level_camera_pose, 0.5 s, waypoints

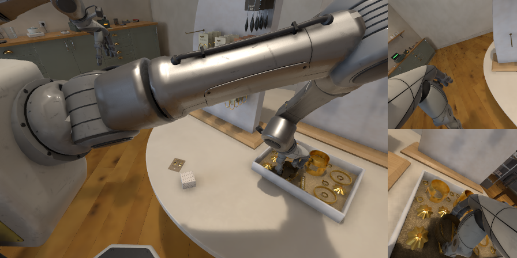R 330 546 482, 0 100 0, 95 0 31, 59, tips 13 14 134, 25 90 136, 7 89 135, -11 47 60. L -356 192 779, 0 100 0, -4 0 -100, 104, tips 9 10 133, 25 -112 135, 6 -113 135, -11 -113 131. Camera 584, -2 59 81, 100 4 0
R583636370500600500595500531059t500500500i500500500m500500500r500500500 L411548445500600500496500400104t500500500i500500500m500500500r500500500

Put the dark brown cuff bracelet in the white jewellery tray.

R583636370500600500595500531062t500499500i500501500m500501500r500499500 L411548444500600500496500400104
